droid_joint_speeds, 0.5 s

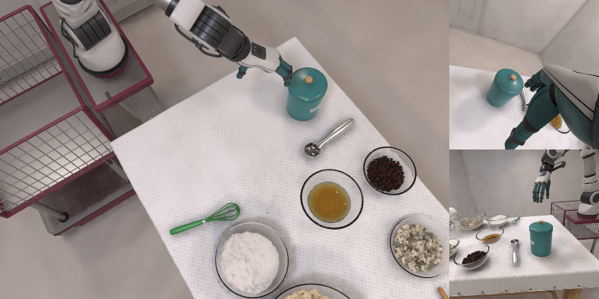R joints 79 13 18 104 24 33 -46, 592 -585 1105, 0 1 -100, 84 -55 -1, 96, tips 15 -12 123, 21 106 124, 4 106 125, -13 107 122. Camera 275 -1033 1975, 13 35 -93, 85 -52 -7

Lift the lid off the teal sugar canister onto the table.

[-0.68, 0.35, -0.40, -0.40, -0.53, -0.14, 0.99, 0.00, 0.000, 0.000, 0.000, 0.000, 0.000, 0.000, 0.000, 0.000, 0.000, 0.000, 0.000, 0.000]
